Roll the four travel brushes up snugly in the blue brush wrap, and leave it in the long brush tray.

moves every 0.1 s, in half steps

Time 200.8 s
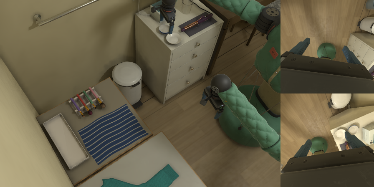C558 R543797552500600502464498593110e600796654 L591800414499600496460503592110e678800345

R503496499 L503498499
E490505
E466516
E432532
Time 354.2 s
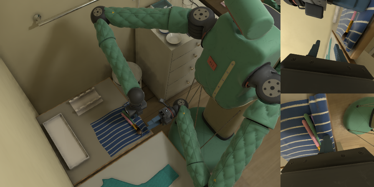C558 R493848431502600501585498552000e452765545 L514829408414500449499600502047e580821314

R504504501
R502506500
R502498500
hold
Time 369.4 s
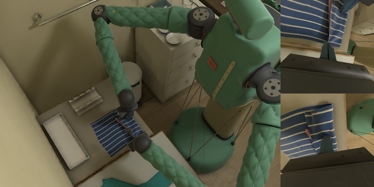C558 R481849430502600501585498553000e453766548 L492843391480585549582486556002e603802291

hold
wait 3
R502500498
R500500498 L500498498500500498500
R497498495 L497498497503500497500
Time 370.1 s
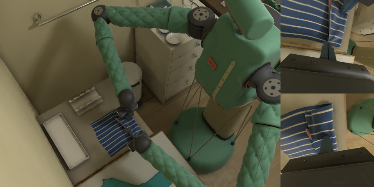C558 R481849429501600501585498553000e453766548 L492843391481585549582486556002e602802291

R495498495 L495498495503500495500
R493498494 L493500494503500495500
R493498494 L491500494505500495500
R494500492 L491498494506500493500
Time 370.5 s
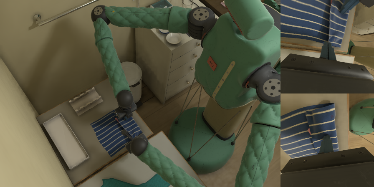C558 R479849428502600501585498553000e453766547 L490844389484584552581481556002e601803292

R492500492 L494498492504500493500
R492500492 L494498492504500493500
R492500492 L491500494504500493500
R492500492 L491500496506500493500
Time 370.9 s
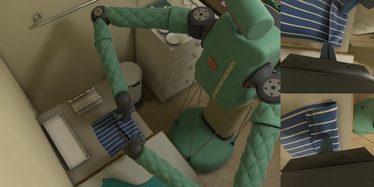C558 R477849427502600501585498552000e453766546 L487845388489583555580474555002e599803293

R491500494 L493498496506500493500
R493500496 L493498494503500495500
R495500495 L495498495503500495500
R497500495 L497498497
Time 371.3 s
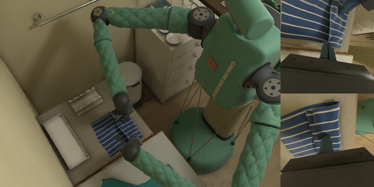C558 R475849426502600501585498553000e452766545 L485845387493582557578469554002e597803294

R499500496
R500500498
L502498498
L502498498500500498500
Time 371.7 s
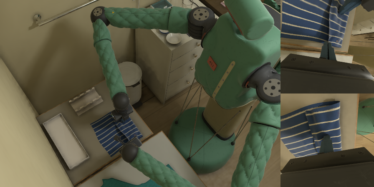C558 R475849425502600501585498553000e452766545 L485845387493581558578468554002e597803294

hold
L502496500500500500500
hold
hold
hold
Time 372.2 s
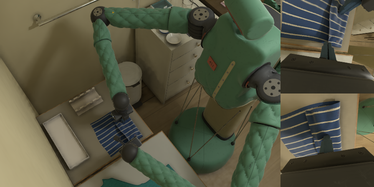C558 R475849425502600501585498553000e452766545 L485845387494581558578468554002e597803294

L500502498502500498507
L498508498503500495500
L498512498504500493500
L497512497504500493500
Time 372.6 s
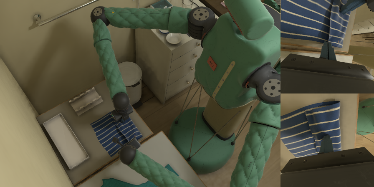C558 R475849425502600501585498553000e452766545 L484848386497580560576463553002e596804295

L498510500506500493500
L498508500503500495520
hold
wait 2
L502496498
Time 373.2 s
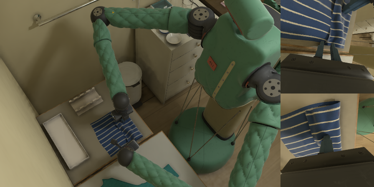C558 R475849425502600501585498553000e452766545 L484850386500579561575460552022e595806296

L504492493
L506486485500500502505
R502492498500500498500 L507478477
R502486498502500498506 L510472476497500503500
